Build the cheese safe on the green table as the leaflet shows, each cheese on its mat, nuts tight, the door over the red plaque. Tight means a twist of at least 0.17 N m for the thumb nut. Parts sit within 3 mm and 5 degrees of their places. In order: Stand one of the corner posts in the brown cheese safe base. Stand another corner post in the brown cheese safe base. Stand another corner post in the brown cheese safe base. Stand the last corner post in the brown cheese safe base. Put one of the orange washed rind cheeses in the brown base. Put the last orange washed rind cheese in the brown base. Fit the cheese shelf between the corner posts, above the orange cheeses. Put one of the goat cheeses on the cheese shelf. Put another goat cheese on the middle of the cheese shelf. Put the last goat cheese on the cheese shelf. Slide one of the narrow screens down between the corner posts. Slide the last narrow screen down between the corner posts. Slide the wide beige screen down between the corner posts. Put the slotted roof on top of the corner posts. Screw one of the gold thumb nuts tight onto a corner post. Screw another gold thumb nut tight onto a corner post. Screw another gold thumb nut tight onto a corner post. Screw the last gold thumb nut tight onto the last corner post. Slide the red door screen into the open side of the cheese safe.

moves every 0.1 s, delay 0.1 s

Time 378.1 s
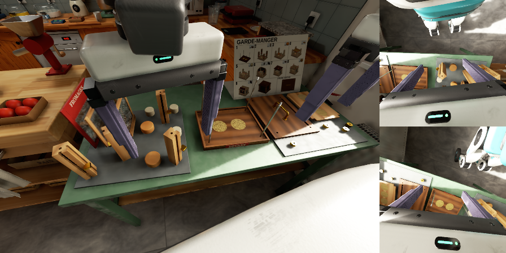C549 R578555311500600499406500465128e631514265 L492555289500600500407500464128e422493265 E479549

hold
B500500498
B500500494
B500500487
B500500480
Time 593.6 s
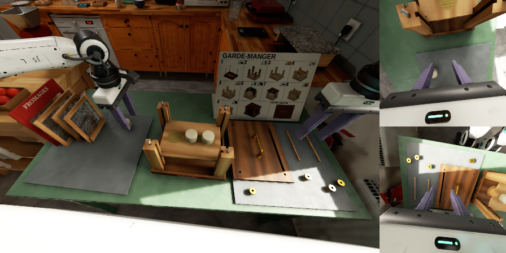C553 R592590309499600500400499507050e633536246 L441607340500600499489499401066e387529290 E506553

L473513526501500500504
L476518522
L480523517
L486525512
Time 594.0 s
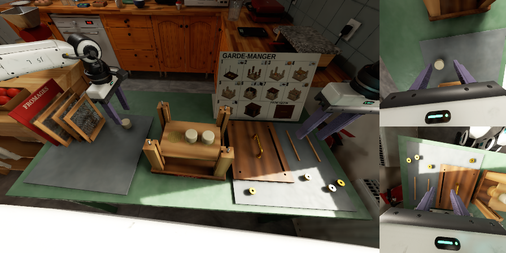C553 R592590309499600500400499507050e633536246 L430614351500600499489499401070e388533291 E506553

Re500500501 L491526508e505507505
L495527505
L498526502500500500504
L499524500
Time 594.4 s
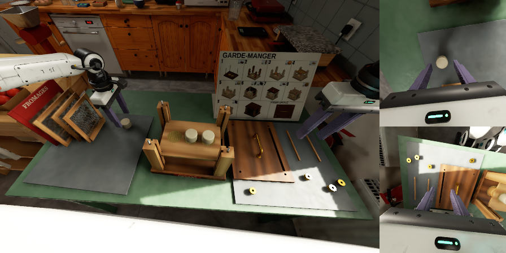C553 R592589309499600500400499507050e633535246 L426625354500600499489499401070e390537292 E506553

L499520501
L500515501501500501497
L500509501
hold
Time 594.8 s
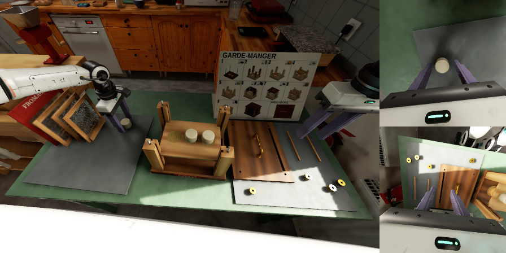C553 R592589309499600500400499507050e633535246 L426633354499600499489499401074e391540293 E506553

hold
hold
hold
hold
L500500500500500499497
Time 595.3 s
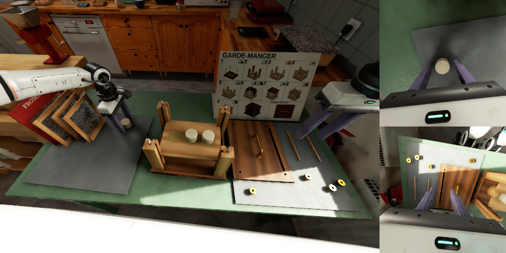C553 R592589309499600500400499507050e633535246 L426633354499600500489500401071e391540293 E506553

hold
L500500500500500500497
hold
L500500500500500500497
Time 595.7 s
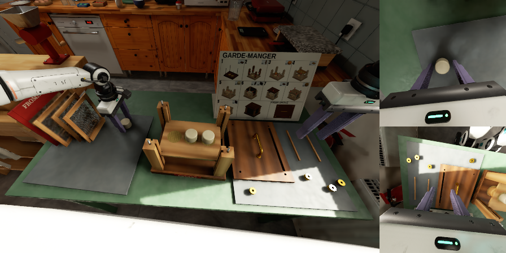C553 R592589309499600500400499507050e633535246 L426633354500600500489500401065e391540293 E506553

hold
L500500500500500500497
hold
L500500500500500500497
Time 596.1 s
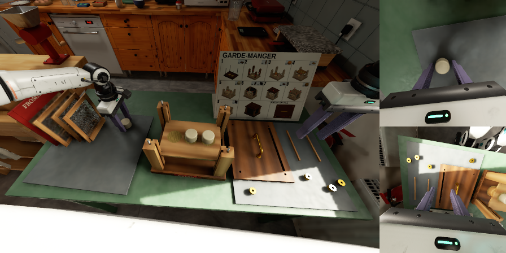C553 R592589309499600500400499507050e633535246 L426633354500600500489500401059e391540293 E506553

hold
L500500500500500500497
hold
L500500500500500500497
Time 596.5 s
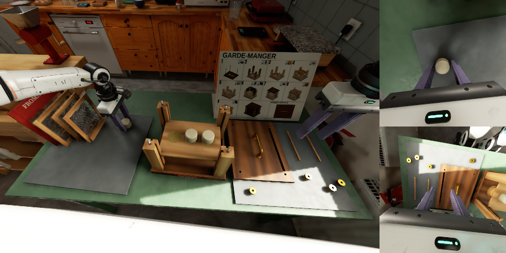C553 R592589309499600500400499507050e633535246 L426633354500600500489500401053e391540293 E506553

hold
L500500500500500500497
hold
L500500500500500500497
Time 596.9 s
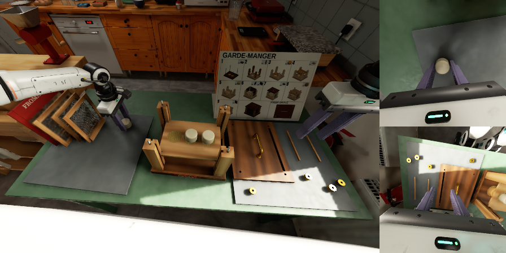C553 R592589309499600500400499507050e633535246 L426633354500600500489500401047e391540293 E506553

hold
L500500500500500500497
hold
L500500500500500500497
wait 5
L500499500
L500498500
L500494501
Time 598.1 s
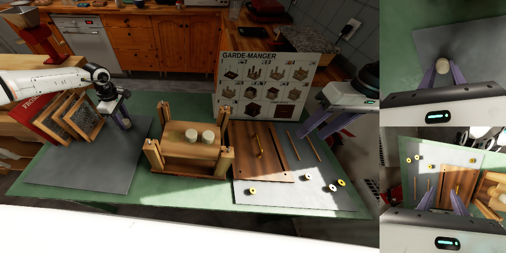C553 R592589309499600500400499507050e633535246 L426633354500600500489500401042e391540293 E506553

L500491501
L500490500
L500490499
L500490500
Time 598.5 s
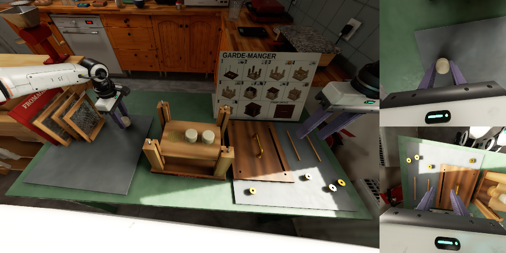C553 R592589309499600500400499507050e633535246 L426629354500600500489500401042e390538293 E506553

L500491500
L500494500
L500496500
hold
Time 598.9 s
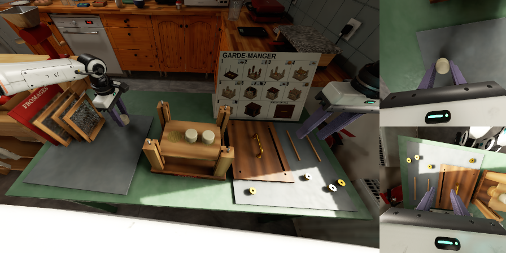C553 R592589309499600500400499507050e633535246 L426626354500600500489500401042e389537292 E506553

hold
hold
L500498500
L500495500
L500489501
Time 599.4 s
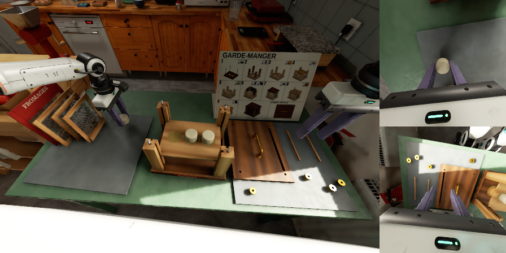C553 R592589309499600500400499507050e633535246 L426625354500600500489500401042e389536292 E506553

L500484500
L502478499
L504475497
L508473493
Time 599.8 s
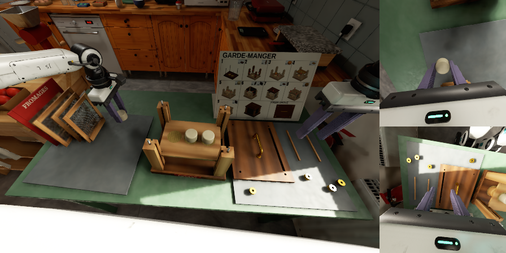C553 R592589309499600500400499507050e633535246 L427616354500600500489500401042e388533291 E506553

L513474488
L519480484e499487498
L522486481e499490498
L523491478
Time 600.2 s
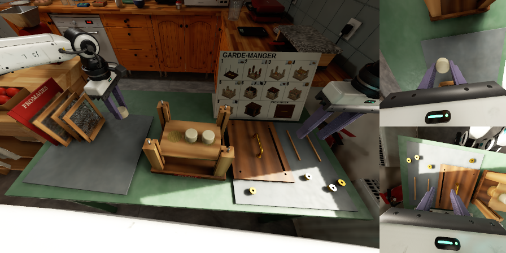C553 R592589309499600500400499507050e633535246 L435606347500600500489500401042e387528290 E506553

L524493477
L525493477
L525493477
L526494478
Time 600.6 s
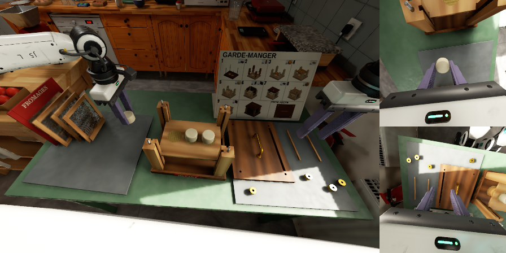C553 R592589309499600500400499507050e633535246 L445603337500600500489500401042e387527290 E506553

L526495479
L527495480
L528496482
L530497486
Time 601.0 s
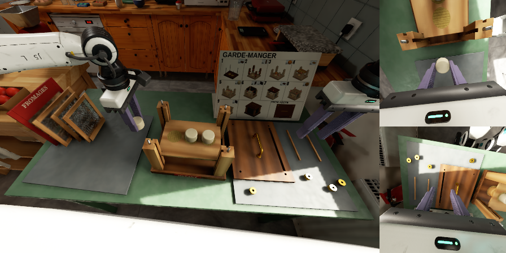C553 R592589309499600500400499507050e633535246 L457601328500600500489500401042e391525293 E506553

L531498489e519494514
L532499491
L533499492
L534500493
